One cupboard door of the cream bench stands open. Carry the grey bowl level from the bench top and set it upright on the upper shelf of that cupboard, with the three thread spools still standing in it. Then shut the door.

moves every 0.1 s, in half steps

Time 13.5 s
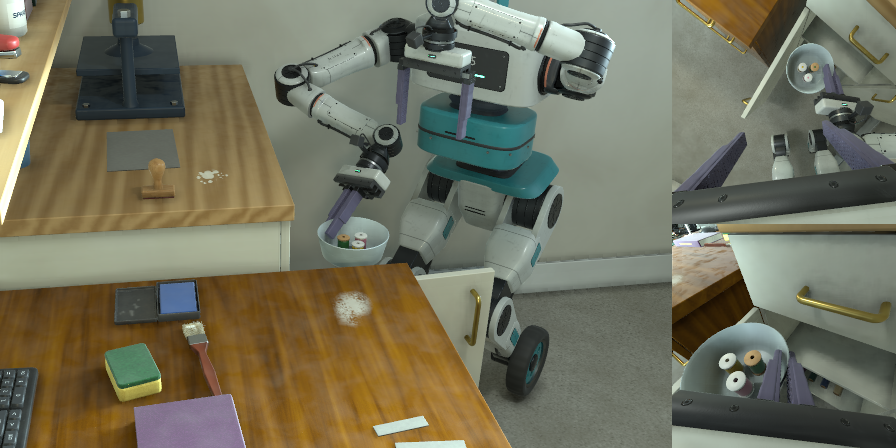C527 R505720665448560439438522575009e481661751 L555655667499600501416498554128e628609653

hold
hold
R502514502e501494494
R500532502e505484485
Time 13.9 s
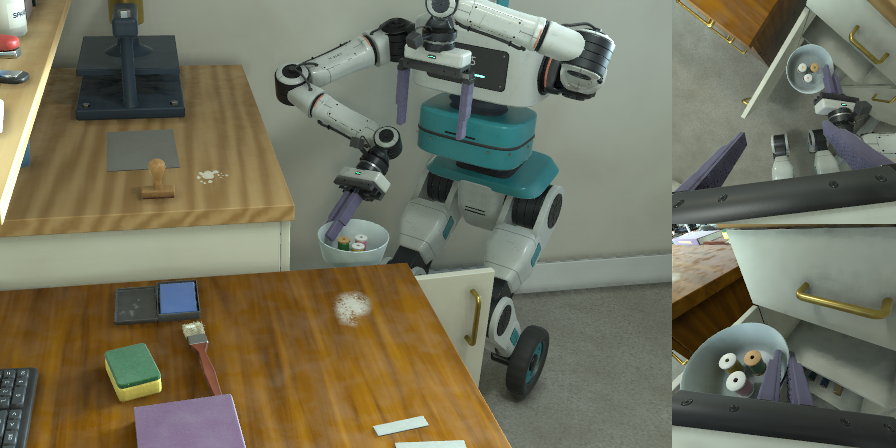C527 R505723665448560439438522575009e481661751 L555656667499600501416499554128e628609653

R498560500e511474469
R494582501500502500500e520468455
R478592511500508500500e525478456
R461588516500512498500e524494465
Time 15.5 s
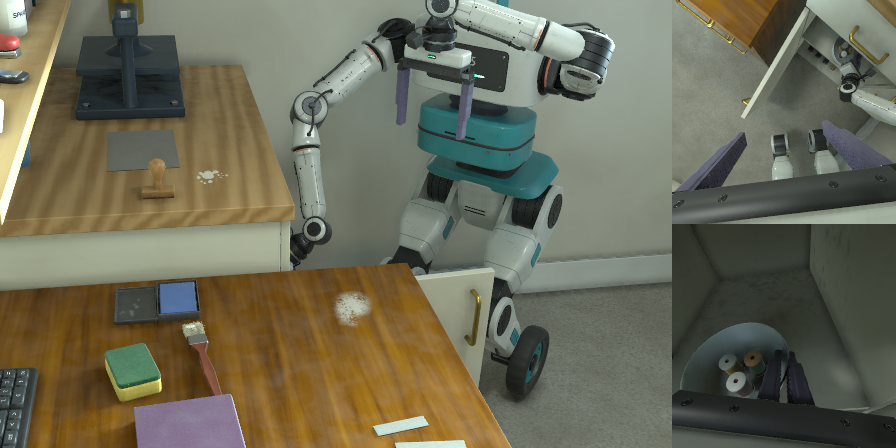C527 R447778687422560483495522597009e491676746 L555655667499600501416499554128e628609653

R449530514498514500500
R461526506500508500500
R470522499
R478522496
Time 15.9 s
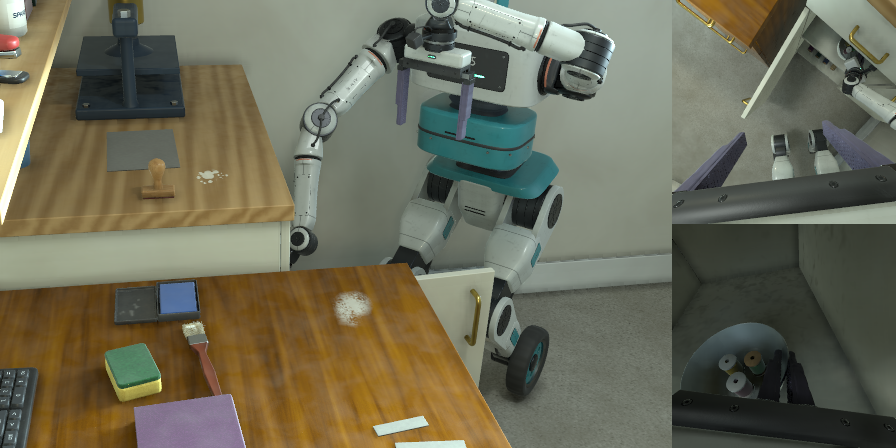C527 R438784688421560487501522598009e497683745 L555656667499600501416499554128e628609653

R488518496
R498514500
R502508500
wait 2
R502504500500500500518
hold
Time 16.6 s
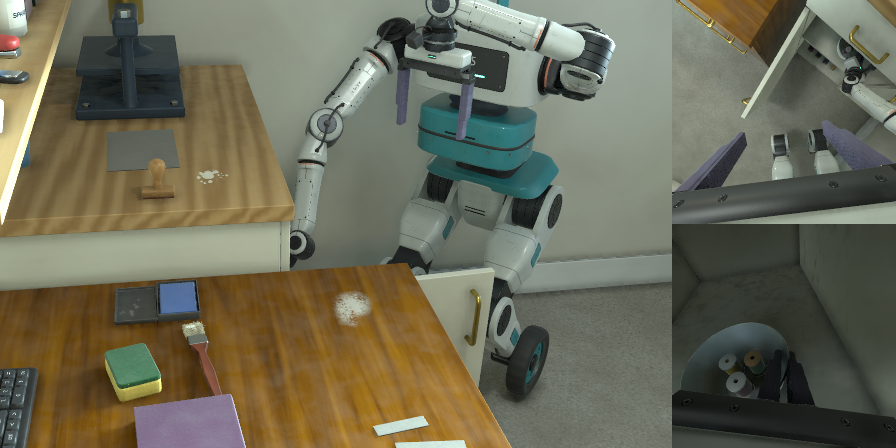C527 R438786688421560487500522598009e501686744 L555655667499600501416499554128e628609653

hold
hold
hold
hold
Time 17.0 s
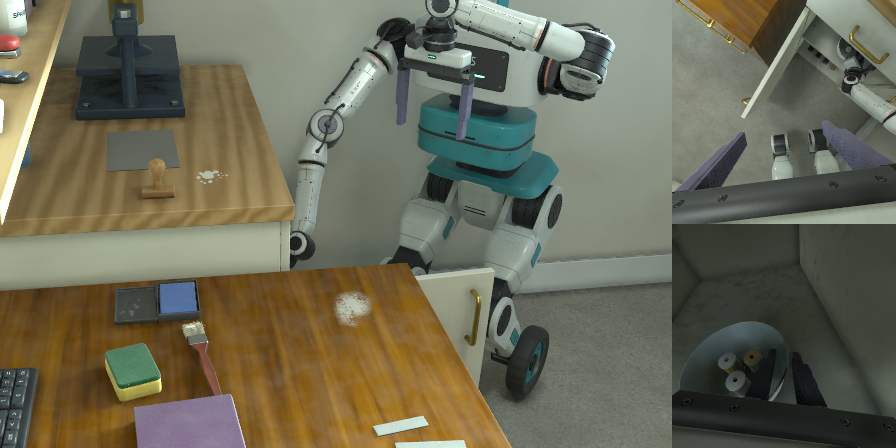C527 R438787688421560487500522598027e501687744 L555656667499600501416499554128e628609653

R502498500 L500502498500500500460
R512490500 L502508488500502502460e510494500
R524478502 L502518474497504504460e521492497
R539466506 L506534452497510506500
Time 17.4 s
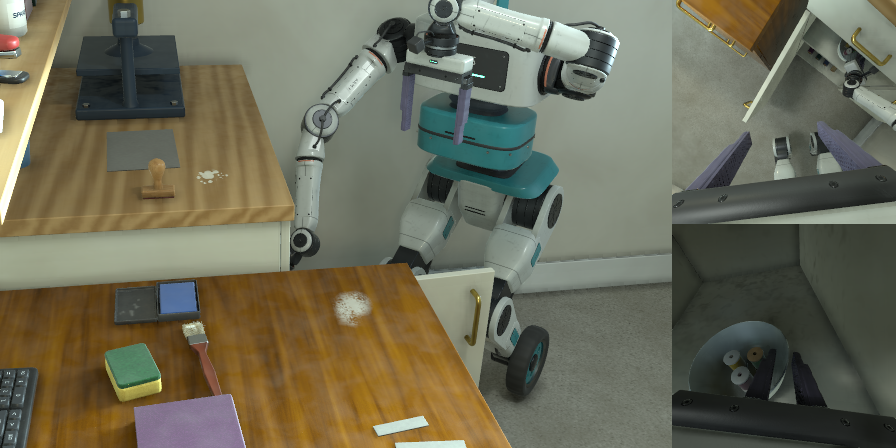C527 R442784688421560487500522597027e498684745 L555658663497600500417498556100e630608653

R551456508 L509552431496514510460
R557452509 L513562419494514511460
R561450510 L513566419492516511460
R571446512 L510572425492516511460e543540483
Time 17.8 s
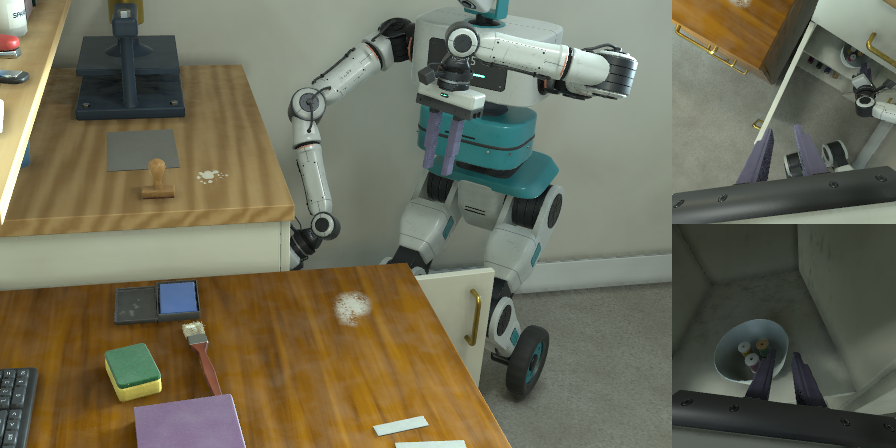C527 R455773690421560486500522597027e490674747 L558672647490599497425494566025e639617648

R581440513 L507580430494516511465
R589444516 L503586442494516511500
R590454521500502498500 L502594452492516513500
R579468525501502496500 L502600464492516513500
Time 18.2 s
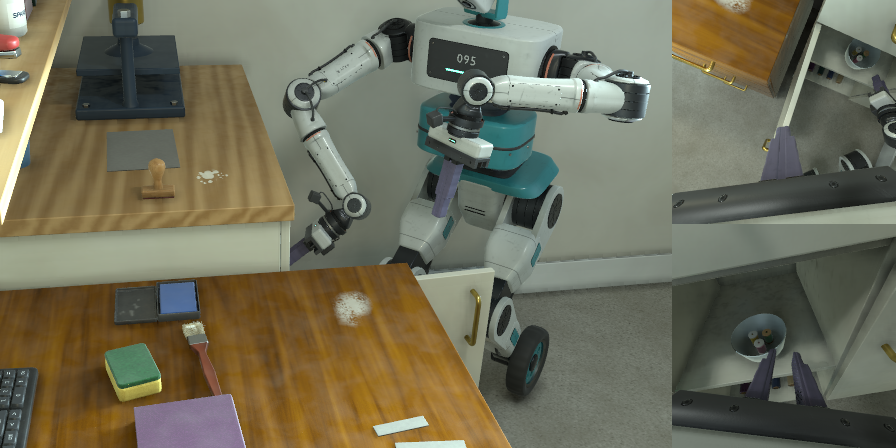C527 R474762694422561486500523597027e487669746 L559692635480598494434491575000e647628645

R565474527501502494500 L502602474494516511500
R551456533501502492500 L502604478494516511500
R541428537500502490500 L504606478494516511500e525548498
R530412539500500488500 L503606482494514511500
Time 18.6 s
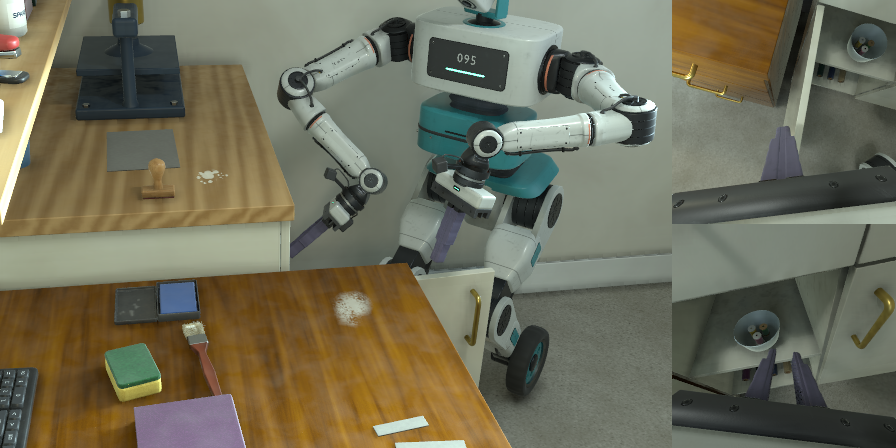C527 R484750702426566486502523597027e483663749 L560715630472596493444490582000e653639644

R520406538500500490500 L499604484492514511500
R515400535502502490500 L499602484494514511500
R513398534502502490500 L499592484494512509500
R512402536501502492500 L500568488495510507500
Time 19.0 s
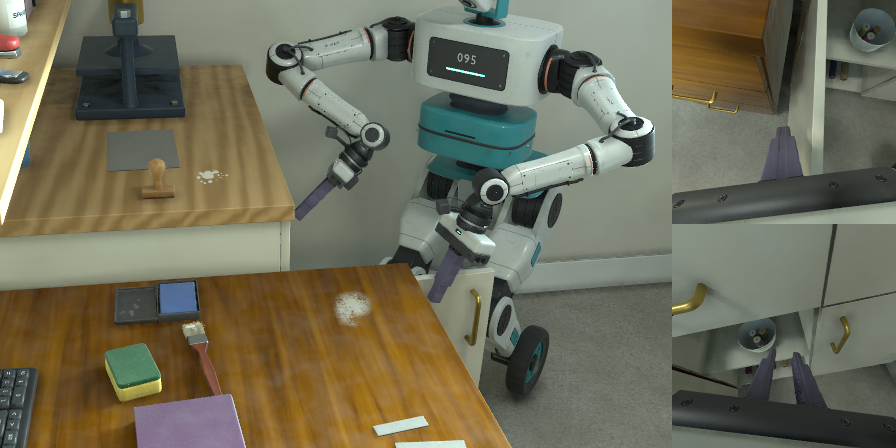C527 R488728710432572486504523597027e475650758 L561736627465593492454490588000e655650645

R511410534501502492500 L499542494497506506500
R508434526501500494500 L501518496
R503460517501500496500
R501482508
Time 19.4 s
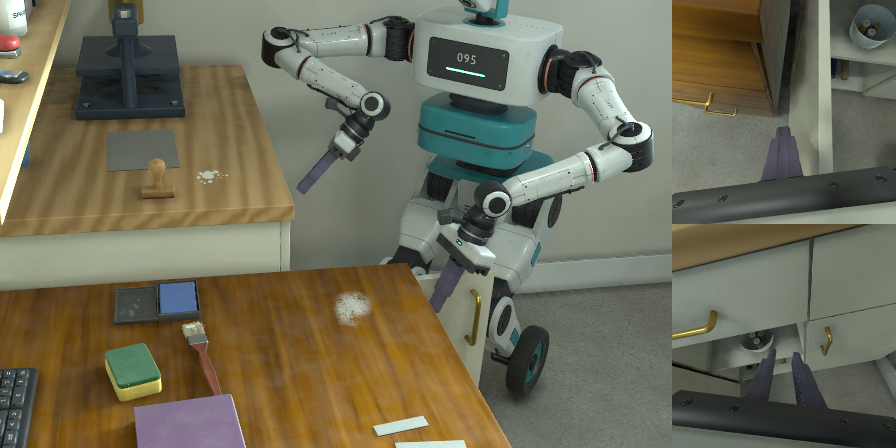C527 R489715715435575486505523597027e472642766 L561740626463593492455490589000e655653645

L500500500
hold
hold
L496498513
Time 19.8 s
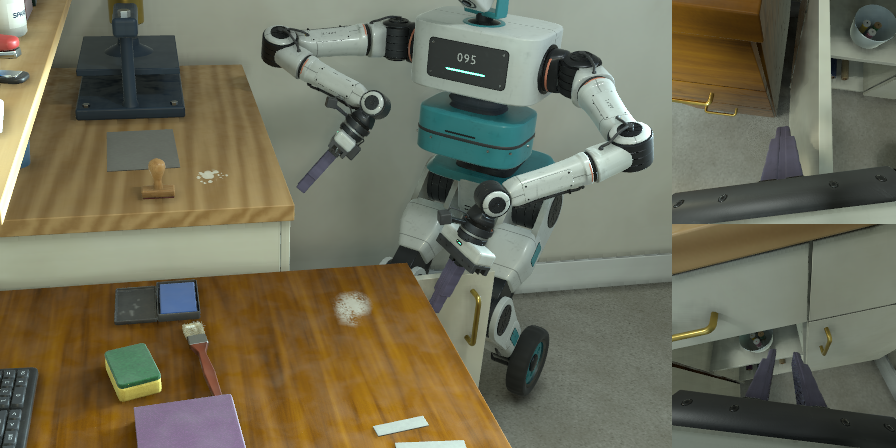C527 R489715715435575486505522597027e472642766 L560740626463593492455490589000e655653645

L491498531
L485496544498502502500
L481496552497504504500
L479498555497506506500
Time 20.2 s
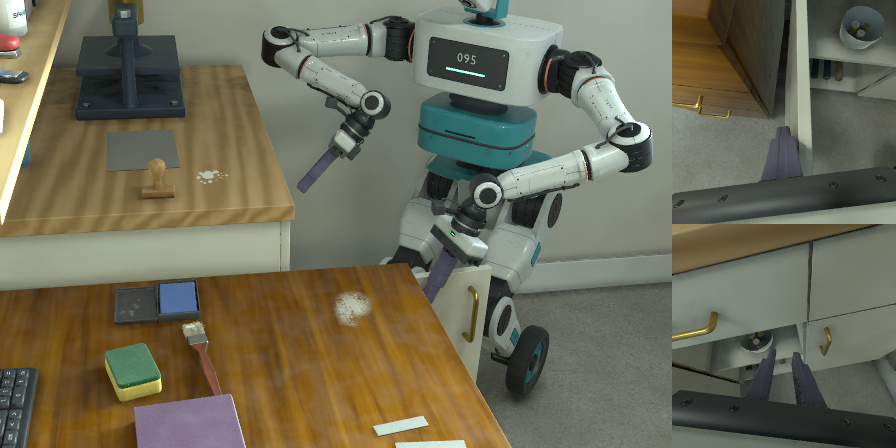C527 R489715715435575486505522597027e472642766 L557739636461592491457490590000e655653645

L476498561497508508500
L469500568496510512500e492506501
L459500580496512513500
L445500590493514515500
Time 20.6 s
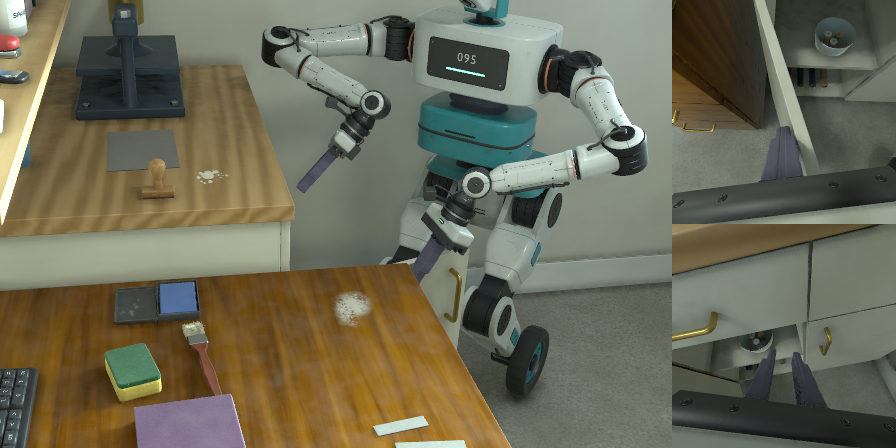C527 R489715715435575486505522597027e472641766 L549739651453588491465491593000e652655646

L434500595491514517500
L425502589491516519500
L418502580491516519500
L411500571491514517500
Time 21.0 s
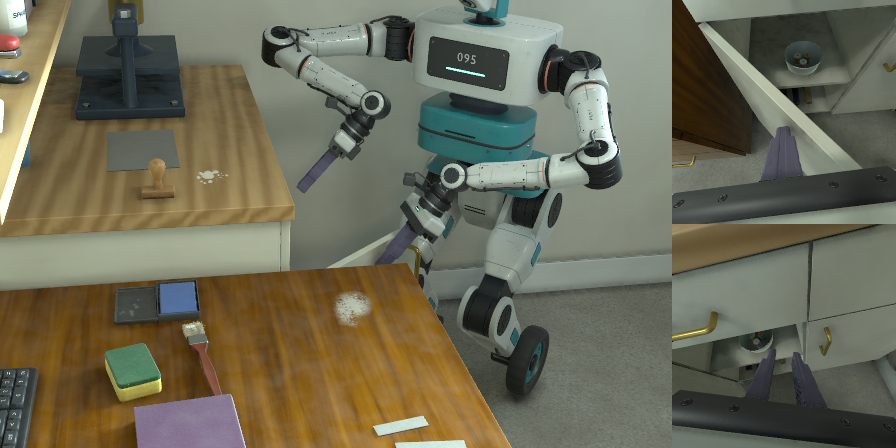C527 R489715715435575486505522597027e472642766 L533739670441580490477494597000e642664648

L407498564491516519500
L402496555491516519500
L400496544491514519500
L393496535491514519500
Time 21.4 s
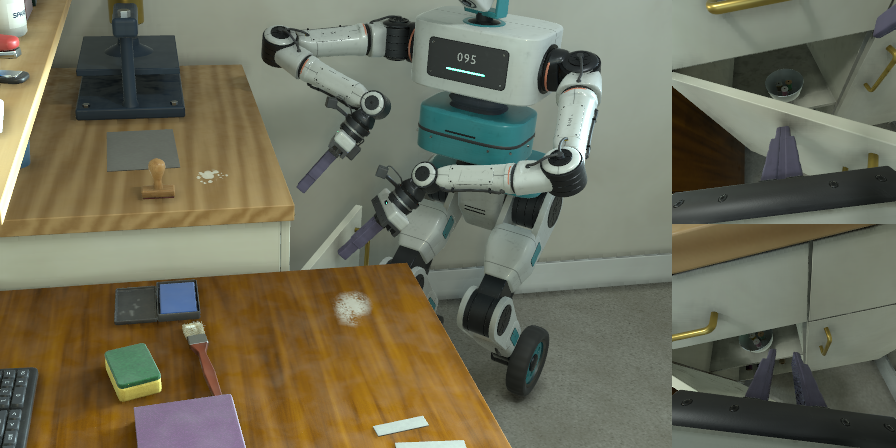C527 R489715715435575486505522597027e472642766 L511739681430571492488499599000e626672654

L389498524491514519500
L389500512491514519500
L392500503489512518500
L407502497489510518500
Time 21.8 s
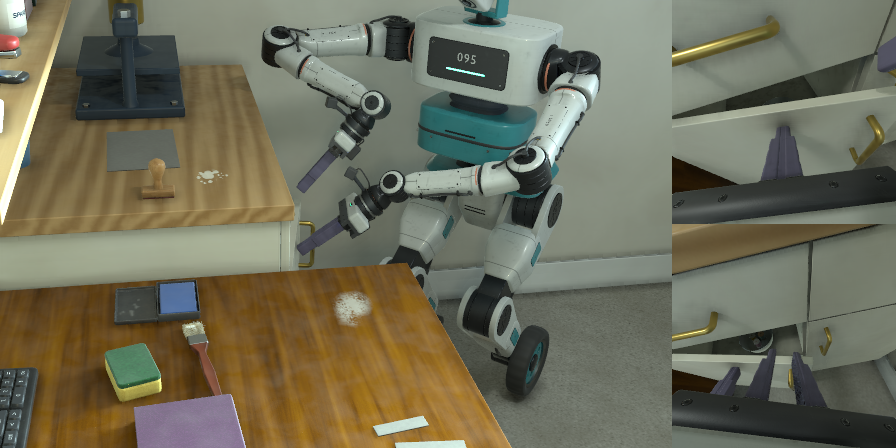C527 R489715715435575486505522597027e472641766 L487739684420560495498505600000e610675663

L428502492491510517500
L451502488494506511500
L467500489
L475502492
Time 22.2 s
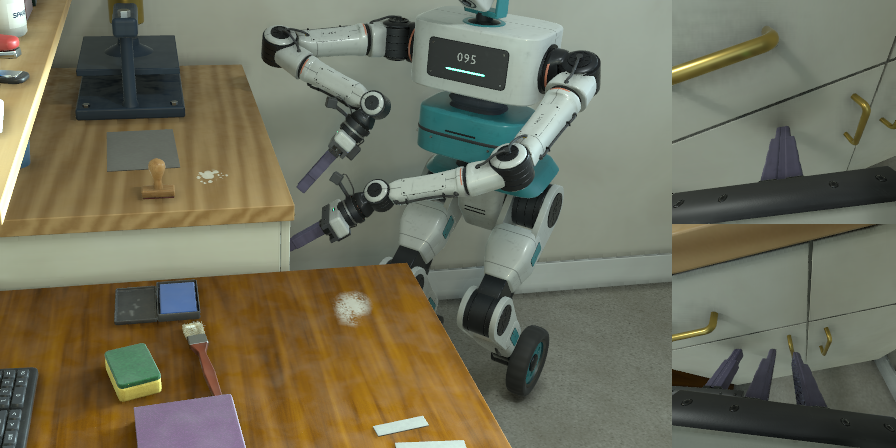C527 R489715715435575486505522597027e472642766 L477739682416554496501509600000e603676669

L479500494
L488500496500500500500
hold
hold
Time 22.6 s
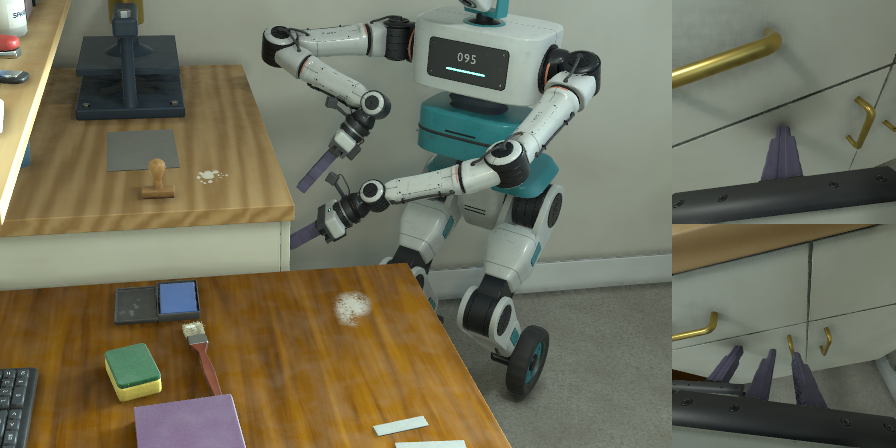C527 R489715715435575486505522597027e472642766 L475740682416555496501508600000e600675671

L505494497
L516486499500500500540
L538476500500500500540
L556466503500500500540
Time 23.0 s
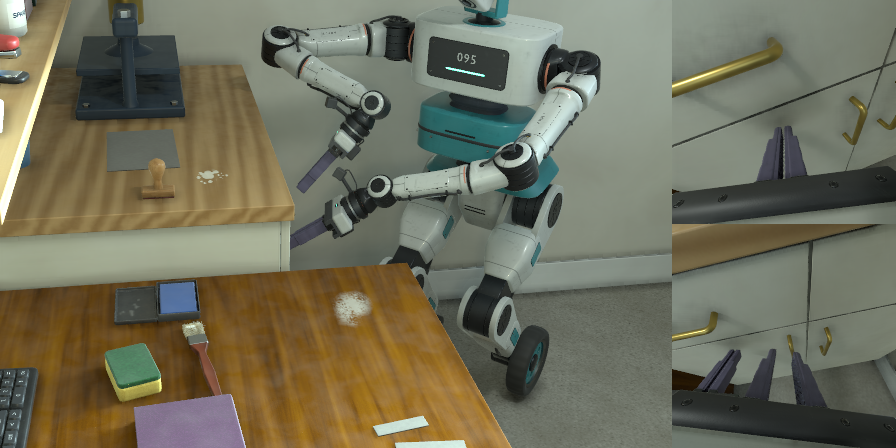C527 R489715715435575486505522597027e472642766 L481736682416554496501509600015e604675667

L562460502500500500540
L561460502500500500540
L546468501500500500526
L528480501
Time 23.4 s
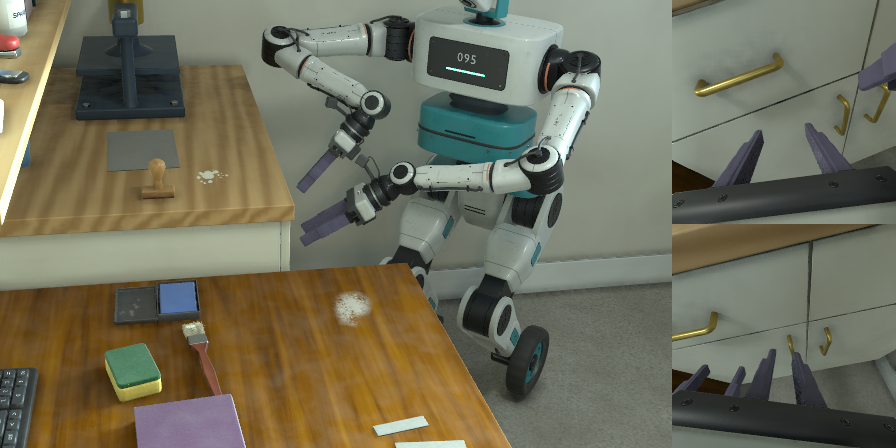C527 R489715715435575486505522597027e472642766 L492728683416554496501509600070e616673659

L514492500
hold
hold
L500500500
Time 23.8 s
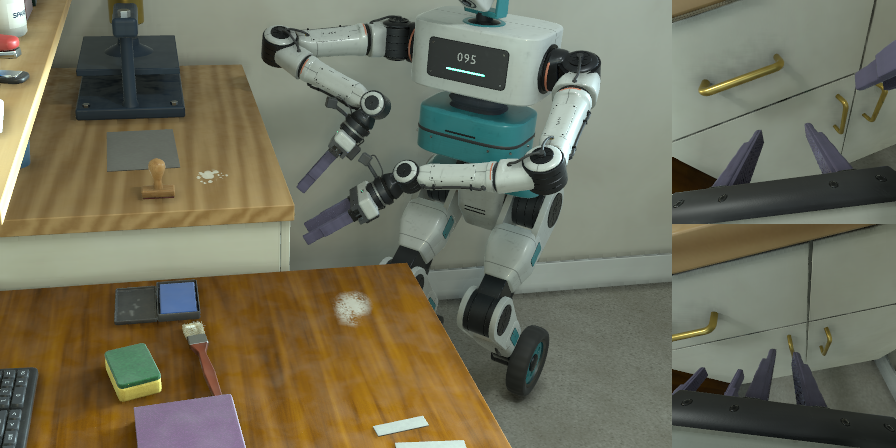C527 R489715715435575486505522597027e472642766 L493727683416554496501509600070e617672658

hold
hold
hold
hold
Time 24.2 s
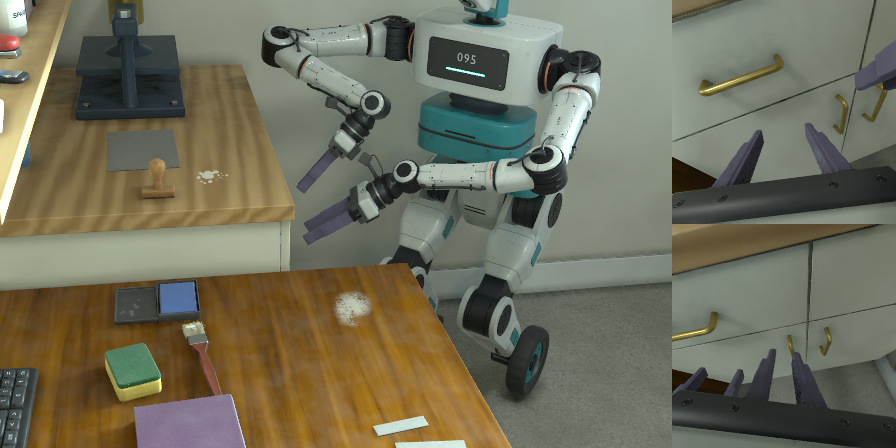C527 R489715715435575486505522597027e472642766 L493727683416554496501509600070e617672658

hold
hold
hold
hold
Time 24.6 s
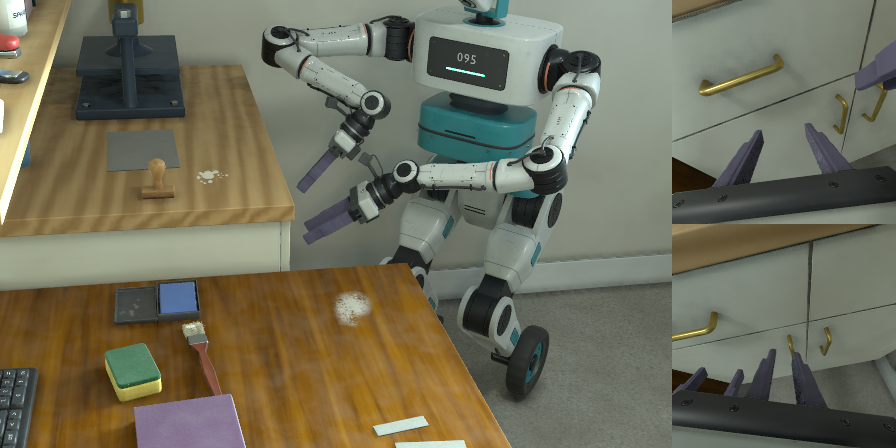C527 R489715715435575486505522597027e472642766 L493727683416554496501509600070e617672658

done
